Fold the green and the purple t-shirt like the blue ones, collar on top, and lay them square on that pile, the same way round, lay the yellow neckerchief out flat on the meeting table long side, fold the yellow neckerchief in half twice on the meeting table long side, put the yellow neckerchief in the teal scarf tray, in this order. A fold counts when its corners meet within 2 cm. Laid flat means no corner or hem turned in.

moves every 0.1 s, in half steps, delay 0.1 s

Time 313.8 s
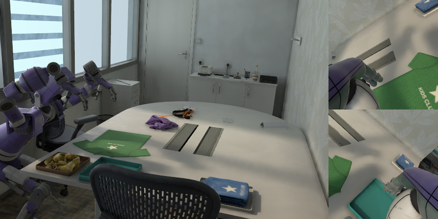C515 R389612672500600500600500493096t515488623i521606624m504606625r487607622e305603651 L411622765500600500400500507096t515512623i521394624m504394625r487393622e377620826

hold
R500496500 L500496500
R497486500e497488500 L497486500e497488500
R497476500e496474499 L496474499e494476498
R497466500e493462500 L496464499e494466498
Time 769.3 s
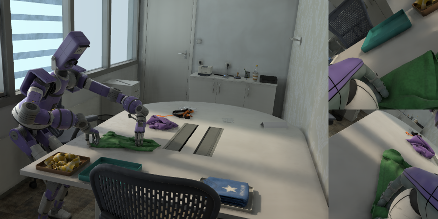C515 R396689734503600506544494590015t516535623i521564624m504565625r488563622e329623667 L467686745500599487497513599026t515474624i521433625m504433625r488432621e417628825

Rt501511496i500493498m500495499r500498500 Lt500497500i500505500m500505500r500504500
Rr500498500 Li500505500m500505500r500504500
Rt501508497i500493498m500497499r500498500 Lt500497500i500505500m500505500r500504500
Rt501509497m500496499r500497500 Lt499497500i500505500m500505500r500504500
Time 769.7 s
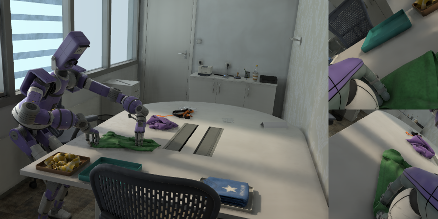C515 R396689734503600506544494590000t516545620i521559623m504560623r488561622e329623667 L467686745500599487497513599016t515470624i521438625m504439625r488437621e417628825

Ri500492498 Lt499497500i500505500m500505500r500504500
Lt500497501i500505500m500505500r500504500
Rt501510496i499491497m501496499r500498500 Lt500496501i500506500m500505500r500504500
Ri499491497m501496499 Lt500495500i500506500m500505500r500504500
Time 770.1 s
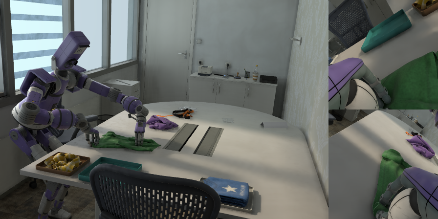C515 R396689734503600506544494590000t517545621i521559624m504558623r488558622e329623667 L467686745500599487497513599006t515467624i521445626m504446625r488443621e417628825

Rt501511496i499490497r500498500 Lt500494500i500506499m500505500r500504500
Rm500496499 Lt500493500m500504500r500504500
Li500504499r500505500
Rt501512495i500489497m500495499r500499500 Lt500491499r500505500
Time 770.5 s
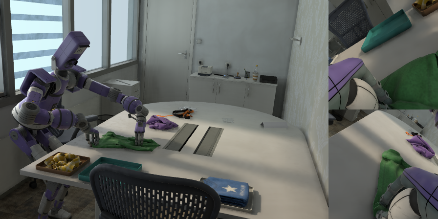C515 R396689734503600506544494590000t517545621i521559625m504557624r488556622e329623667 L467686745500599487497513599000t515463626i521449626m504452626r488448621e417628825

Ri500489496m500495498r500498500 Lt501489496i499507497m500503498
Rt501513494i500489496m500495498 Lt502480492i498512495m500505497
R500500500i499489496m500495498 Lt503472488i497516493m501507496
R499496502e506490499 L498496499500498500500t504471488
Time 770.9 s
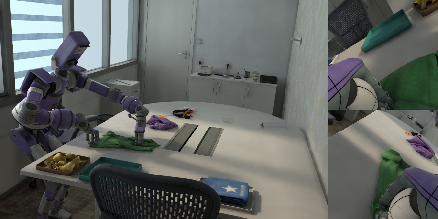C515 R396689734503600506544494590000t517545621i521558625m504556624r488554622e329623667 L467686745500599487497513599000t514463626i521451625m504455624r488453622e417628825

R500490503499500502500e506492499 L500492497
R501484506496502502500t501514494r500499500e507494500 L501486498502498501500i494511495
R501482508496500502500 L500484500503498500500
R503478510494500501500i500488495m501496498 L500482500503496500500
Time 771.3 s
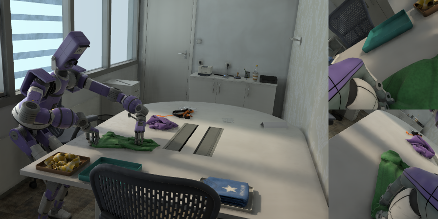C515 R396687735502600505544495590000t516545621i521558625m504555624r488554622e330622667 L467685745500599487496513599000t514459625i526454624m505455624r488453621e417627826

R504480508493500503500 L498482499503496500500
R503482507i499488496 L500484497
R501488506499500502500 L500490500502498501500
R500494503499500502500 L500496500
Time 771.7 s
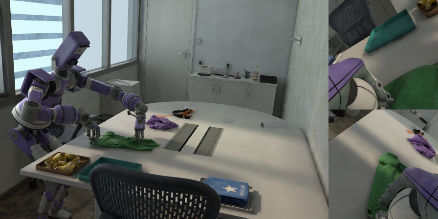C515 R397683736501600501544499590000t517545622i522558625m504555624r488553622e332621667 L467681745501599489494511599000t514459625i526454624m505455624r488453621e418625827

hold
Rm500496499
hold
R502498501i500488495r500499500
R503490510t501515494i500487495m500495498 L500494503
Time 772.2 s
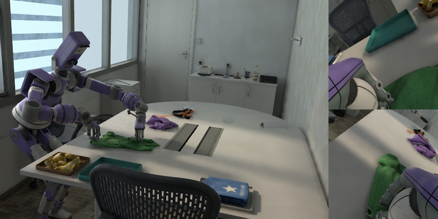C515 R397682737500600500544500590000t516545622i520558625m504554624r488553622e333621667 L467680745501599490493510599000t514459625i526454624m505455624r488453621e418625827

R505482521497500500500 L500490507e505486511
R509476533496500502500 L500484510500498500500e506484516
R510476541495500504500t501515493 L502484511500496500500
R510482544493500503500r500499500 L504488512500496500500
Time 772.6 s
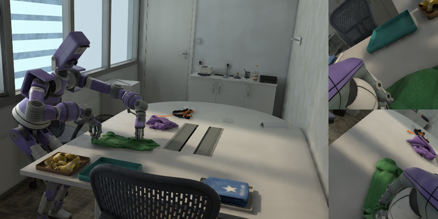C515 R398678741499600499544502590000t517545622i522558625m504553624r488552622e337620668 L467678746501599490493510599000t514459625i526454624m505455624r488453621e419623829

R510492544494500501500 L504494515500496500500
R510500544496500502500 L504498518500496500500
R510508544496500502500 L503504520500496500500
R512514545495500504500e551508529 L503508517500496500500
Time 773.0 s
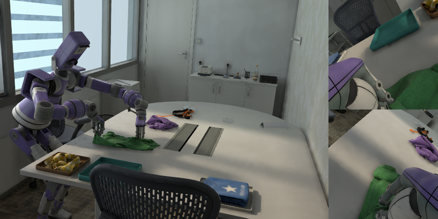C515 R400676752497600494544507589000t517545622i522558625m504553624r488551622e347622672 L468677750501599490489510599000t514459625i526454624m505455624r488453621e419622833

R510518544495500504500 L504512518500496500500
R510522544494500501500 L503516517
R509524539494500501500 L504516515
R506522529496500502500 L504514512
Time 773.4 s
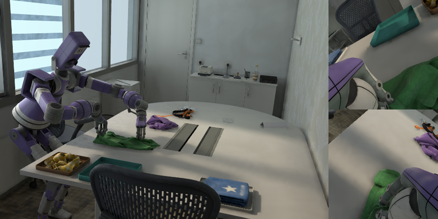C515 R403681761495599490544512589000t517545622i522558625m504553624r488551622e358625679 L468680754502599490487510599000t514459625i526454624m505455624r488453621e419623836

R504518522497500500500 L501512508
hold
hold
R500500500500500500500
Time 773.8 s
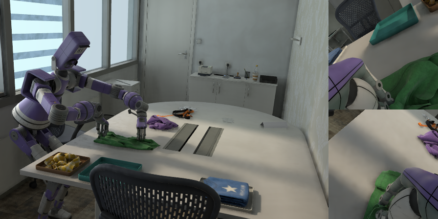C515 R404684765494599488544514589000t517545622i522558625m504553624r488551622e363627683 L469682755502599490487510599000t514459625i526454624m505455624r488453621e418625837

R500500500 L500502500
hold
Rr500501500 Lt503475489i494510495
Rt499505497i499493497m500502500r499506500 Lt503486494i495503498m499498499r499494501
Rt498490501i499504499m500511501r500512500 Lt501504498i496489501m500484501r499489500
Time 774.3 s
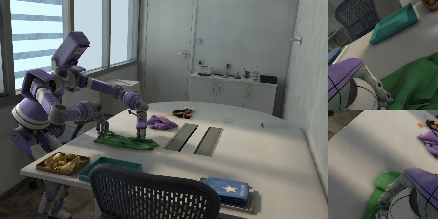C515 R404684765494599488544514589000t517545622i522558625m504553624r488551622e363627683 L469682755502599490487510599000t514459625i526454624m505455624r488453621e418625837

Rt498480502i499511500m500516501r500514500 Lt501516500i496479501m499480501r500479500
R500502500t499479503i500512501m500514501 Lt503519501i498481500m500485501
Rt500487502i500508501m500507501r500508500 Lt501514501i499487500m499489501
Rt500496500i500502500 Lt500505500m500494500
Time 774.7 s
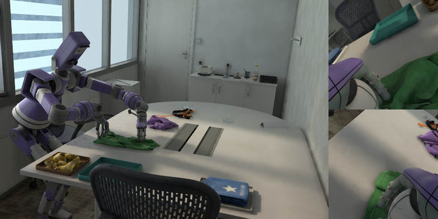C515 R404684765494599488544513589025t515528624i521568625m504568625r487566622e363627683 L469682755502599490487510599021t515472624i521434626m504436625r487433622e418625837

Li500499500r500499500
hold
Lt500499500
hold
L499502502
R502502501
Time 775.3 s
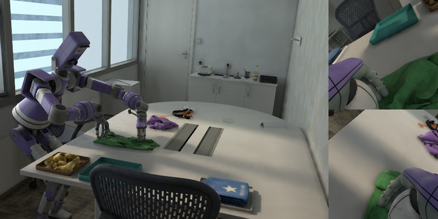C515 R404684765494599488544514589031t515524624i521569625m504570626r487570622e363627683 L469682755502599490487510599031t515476624i521430625m504430625r488430622e418625837

L500502503
L502502501
R500502500 L500504500
hold
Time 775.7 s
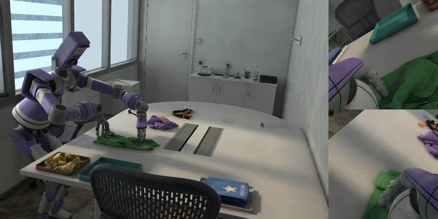C515 R404684765494599488544514589031t515524624i521569625m504570626r487570622e363628684 L469682756502599490487510599031t515476624i521430625m504430625r488430622e418625838

hold
R502496501m500499499r500499500 L500496500500498500500i500501500
R502480501500502500500t500502500i500499500m500498499r500495500 L499476502502498501500m500501500
R500464503500506500500t500507499i500496499m500497499r500494500 L499454504504496501500i500501500
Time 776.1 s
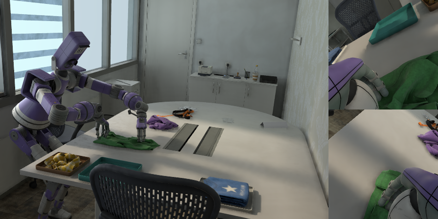C515 R404684765494599488544513589030t515524624i521569625m504570625r487570622e363628684 L469683755502599490486510599030t515476624i521430625m504430625r488430622e418625838

R499458502500512500500t500502500i500499500m501500500r500498500 L497444508504494501500e507460517
R499460502500514500500t500498501m500501501r500503500 L494444513504492501500e507456525
R500470497501516498500r500504500 L483458524504490501500
R496482492504520498500i500501500 L470476535505488503500
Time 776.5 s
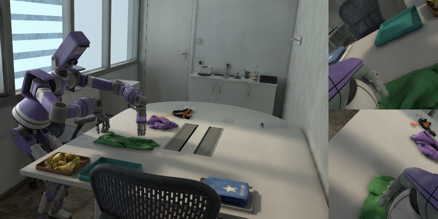C515 R404676766493599488550513585026t515527624i521568625m504569625r487567622e363624683 L468671757502600493482507598030t515476624i521431625m504431625r488430622e419617842

R495488487504520498500 L453484545503488502500
R494492481504520498500 L437490554503488502500
R492492480504520498500 L427490558503486502500
R492494480502520497500 L420492558503486502500e471474580
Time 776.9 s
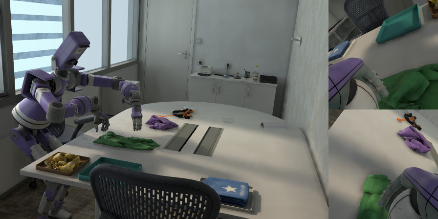C515 R403673763494599492563510577029t515525625i521569625m504569626r487569622e359624680 L458667767501600496473504596030t515476624i521431625m504431625r488430622e417612857

R492496480502520497500 L417494554505488503500
R492498480505520496500 L418498550505488503500
R493500483505520496500 L421502542503486502500
R492500487503520495500 L424504535500486500500
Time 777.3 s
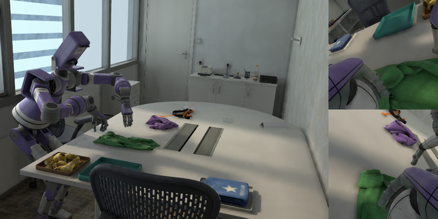C515 R401672759495600496574506567029t515525625i521569625m504569626r487569622e353624676 L441666779501600499463501593030t515476624i521431625m504431625r488430622e410608873

R493504490505520493500e480504491 L426512528498488499500
R493508493504520491500 L427522524496490499500
R493510493504520491500 L425532520496488499500e474518530
R495512494506518492500 L424536517496488499500
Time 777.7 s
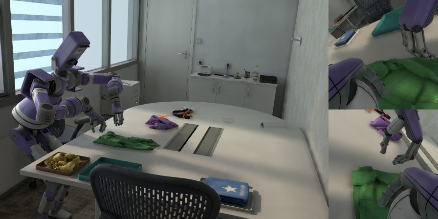C515 R400672756500600500584500555029t515525625i521569625m504569626r487569622e348626674 L424669786502600497454504589030t515476624i521431625m504431625r488430622e403611883

R496512495505514493500 L436534511496490499500
R496510495503512495500 L453528508498494499500
R498506499 L473516503498498499500
R500502500501502498500
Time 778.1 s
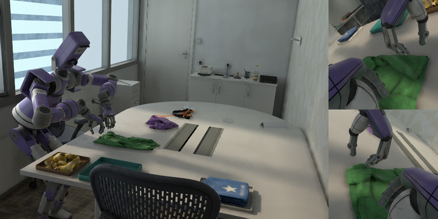C515 R399675755505600503589494544029t515525625i521569625m504569626r487569622e344629673 L411676789504600494448507585030t515476624i521431625m504431625r488430622e399616887

hold
hold
R519496494500502500500t500501500i500499501m500498500r500499500 L519494494500498500500t500498500i500501500m500501500r500502500
R541490490500504500500 L539486486500494500500t500495499i500503499
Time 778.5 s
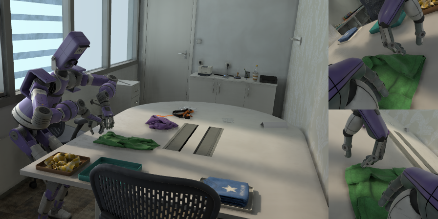C515 R399675755506600504590493543029t515525625i521569625m504569626r487569622e344630673 L409676789504600494448507585030t515476624i521431625m504431625r488430622e399617887

R562484485500504500500i500499500 L559482478500492500500t500499500i500501500
R575482480500506497500 L574478472498492499500
R578480477500508497500e529482508 L577478471498492499500e529484466
R578480479501508498500e530480509 L577480471498492499500e529482466
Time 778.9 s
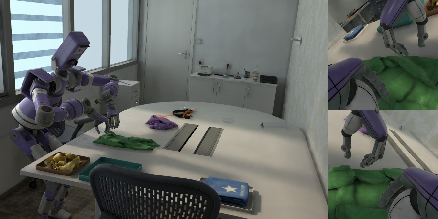C515 R409673753506600503591493541027t515526625i521568626m504567626r487568622e348628674 L419673785504600494444507582026t515473624i521433625m504432625r488432622e403615883

R578480479501508498500 L576480473498490499500
R580480481502506497500 L576480473498490499500
R579480478500506497500 L576480473498492496500
R579480478500508497500 L574480472498492496500
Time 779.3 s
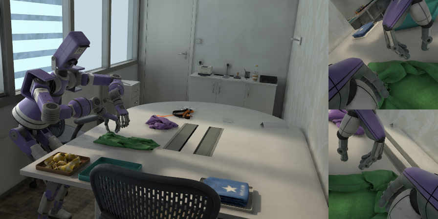C515 R429668747508600504593491535027t515526625i521568625m504567626r487568622e355624677 L438668778505600493438508578027t515474624i521432625m504432625r488432622e409612875

R566482486 L559482476498492499500
R547488492501504498500 L543486481498494499500e515488472
R525492496 L523492489
R508496499500502497500
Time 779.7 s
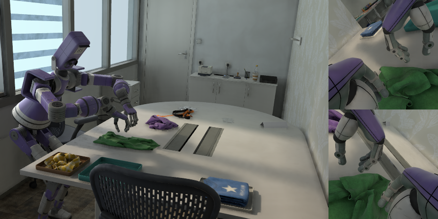C515 R443664744509600504595490531027t515526625i521568625m504567626r487568622e362623681 L451664773506600492434510574027t515474624i521432625m504432625r488432622e413611867

L500500500
hold
hold
hold
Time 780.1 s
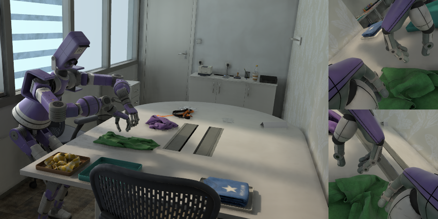C515 R444664744510599503595489530027t515526625i521568625m504567626r487568622e362623682 L452664772507599492434510574027t515474624i521432625m504432625r488432622e414610867

B503501501
B510503502
B515505502
B512505502
R500502500
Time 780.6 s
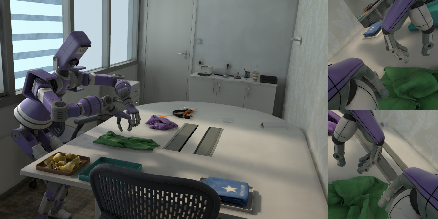C515 R448664744510599503595489531027t515526625i521568625m504567626r487568622e367623682 L456664773507599492434511574027t515474624i521432625m504432625r488432622e417610867

hold
hold
hold
hold
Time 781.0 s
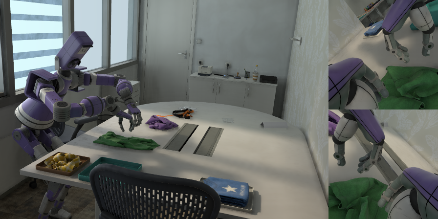C515 R449664745510599503594489531027t515526625i521568625m504567626r487568622e368623682 L457664774507599492433511574027t515474624i521432625m504432625r488432622e418610868

hold
hold
R518506496 L517504493500498500500
R537512489 L539510483500496500500
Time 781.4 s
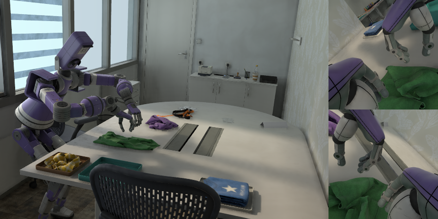C515 R449664745510599503594489531027t515526625i521568625m504567626r487568622e368623682 L457664773507599492433511574027t515474624i521432625m504432625r488432622e418610868

R553518484500502500500 L559518476500494500500
R563520481 L571520469500492500500
R568522480500502500500 L576522465500490500500
R568522477 L576524465501490498500e518508429
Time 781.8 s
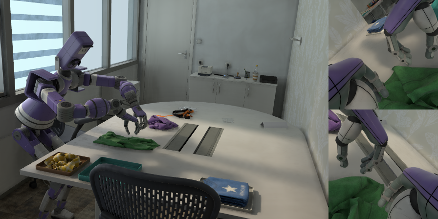C515 R460667742510599503595490530027t515526625i521568625m504567626r487568622e373624687 L469667768507599492430510571027t515474624i521432625m504432625r488432622e421613859

R568524477501504498500 L578524467500492497500e516510426
R568524477 L576520468500492497500e510512426
R569522478498502499500 L576522468500490497500e507514417
R569518478498502499500 L572520468500490497500
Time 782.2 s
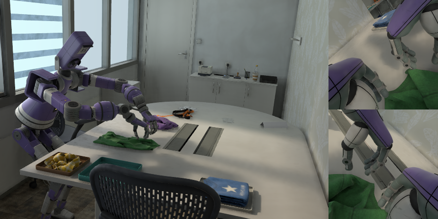C515 R475673737509599504595490529027t515526625i521568625m504567626r487568622e380625695 L486673761507600493426510566027t515474624i521432625m504432625r488432622e425615843

R559516483 L561518472501492498500
R544514487498502499500 L545514481501494498500
R523506495 L524508490
hold
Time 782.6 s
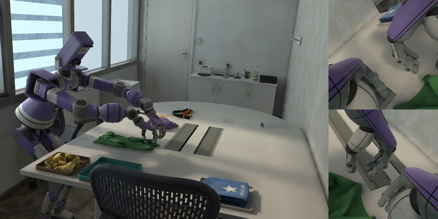C515 R487676733509600503596490528027t515526625i521568625m504567626r487568622e388625708 L499676755508600494422510562027t515474624i521432625m504432625r488432622e424618825

hold
hold
R500500497
hold
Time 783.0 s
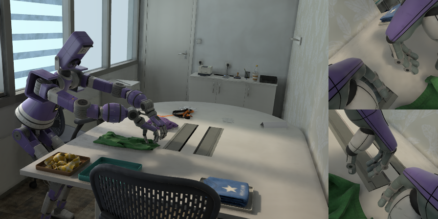C515 R488676733510599503596490527027t515526625i521568625m504567626r487568622e389625709 L500677755508599494422510562027t515474624i521432625m504432625r488432622e423618823

hold
hold
L503500500
hold
hold
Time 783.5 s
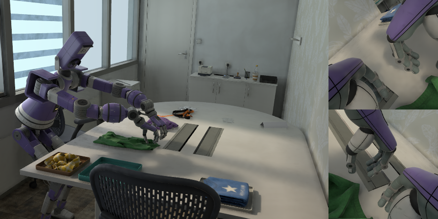C515 R488676732510599503596490527027t515526625i521568625m504567626r487568622e389625708 L500677755508599494422510561027t515474624i521432625m504432625r488432622e423618823

hold
R502508501 L498508499499500502500
R503516502500500503500 L495516497500500503500
R504526505498500506500 L495526494504500505500
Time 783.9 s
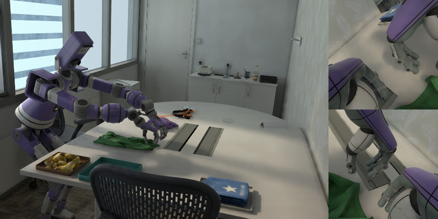C515 R488677732510599503596490527027t515526625i521568625m504567626r487568622e389625709 L500677754508599494422510562027t515474624i521432625m504432625r488432622e423619822

R505532506498500506500 L497532493505500506500
R503534502499500504500 L497536493
R503534500 L498534496502500501500
R500528500499500502500 L498526499
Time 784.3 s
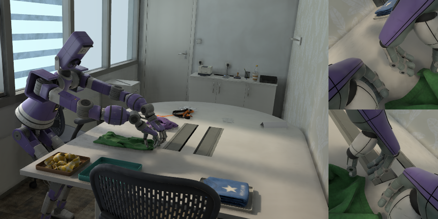C515 R489684733506600502596494527027t515526625i521568625m504567626r487568622e391626715 L499684753504600496422506562027t515474624i521432625m504432625r488432622e421622816

R500522500 L499522502
R500512500 L500512500
hold
hold
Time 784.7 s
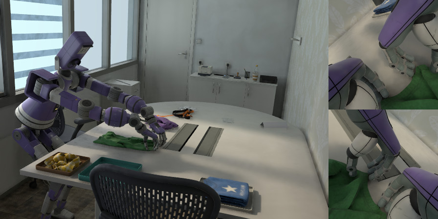C515 R489688733505600502596495528027t515526625i521568625m504567626r487568622e392628719 L499688753504600497422506562027t515474624i521432625m504432625r488432622e420624813

hold
Rt500506500i500495500m500494500r500494500 Lt500496500i500505500m500504500r500505500
hold
Ri500494500m500494500r500494500 Lt500496500i500505500m500505500r500506500
Rt500505500i500494500m500494500r500494500 Lt500496500i500505500m500505500r500506500
Rt500505500i500494500m500494500r500494500 Lt500496500i500505500m500505500r500506500
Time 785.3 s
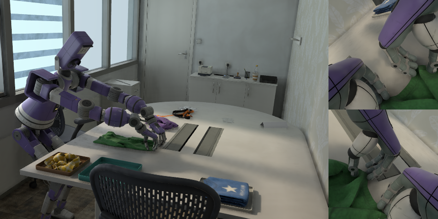C515 R489688733505600501596495527017t515531625i521563626m504562626r487563622e392628719 L499688753504600497422505562020t515471624i521437625m504435625r488437622e420624813

Rt500505500i500494500m500494500r500494500 Lt500496500i500506500m500505500r500506500
Rt500506500i500494500m500494500r500494500 Lt500496500i500506500m500505500r500506500
Rt500506499i500494499m500493499r500494500 Lt500496500i500506500m500505500r500506500
Rt500506499i500493499m500493499r500494500 Lt500496500i500506499m500505500r500506500
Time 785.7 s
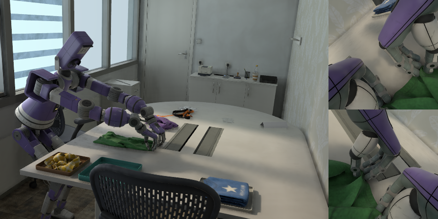C515 R489688733505600501596495527005t515536625i521556626m504555626r487555622e392628719 L499688753504600497422505562009t515466624i521443626m504442625r488444622e420624813

Rt500507500i500494499m500494499r500494499 Lt500496500i500507499m500505500r500506500
Rt500503499i500493498 Lt500495500m500505500
Rt501513496i499492497m501494497 Lt500494500i500505499m500506500
Rt502522492i498487495m501492496 Lt500497499i499503499m500502499
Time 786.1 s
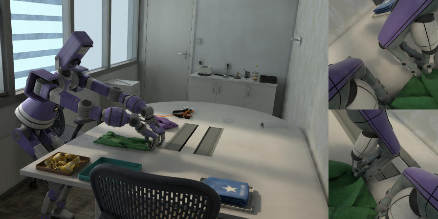C515 R489688733505600502596495527000t515537626i521552626m503550627r487547621e392628719 L499688753504600497422506562001t515464625i522449626m504447626r487452622e420624813

R498502499t502529488i498484493m501490495 L500502500t501487496i499509497m500505497
R496494499 L498494503t502478492i498513495m500508496
R492484501501500498500i499483493 L494482505498502499500t503472489i498517493m501509496
R489474502 L491470509498504499500m501508496
